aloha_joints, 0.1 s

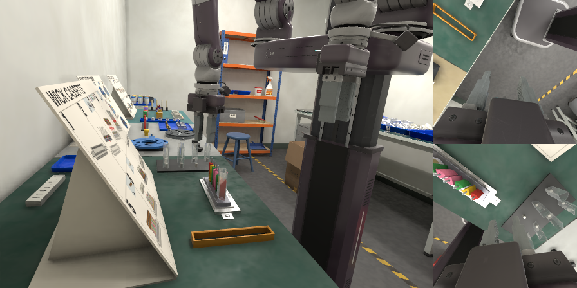R joints -8 53 21 115 -3 -9 -15, 338 -147 120, 0 1 -100, 44 -90 -1, 28. L joints 1 -1 60 117 0 4 -85, 267 192 232, 0 0 -100, -100 -8 0, 50. Torso joints 889. Base. Camera 746 456 284, -58 -78 -24, -81 59 6
[0.012, -0.014, 1.044, 2.042, -0.008, 0.068, -1.492, 0.53, -0.144, 0.930, 0.372, 2.004, -0.053, -0.164, -0.258, 0.29, 0.889, 0.000, 0.000, 0.000]

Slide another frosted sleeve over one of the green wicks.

[0.012, -0.014, 1.044, 2.042, -0.013, 0.068, -1.487, 0.53, -0.025, 0.918, 0.409, 2.037, -0.003, -0.226, -0.269, 0.29, 0.889, 0.000, 0.000, 0.000]
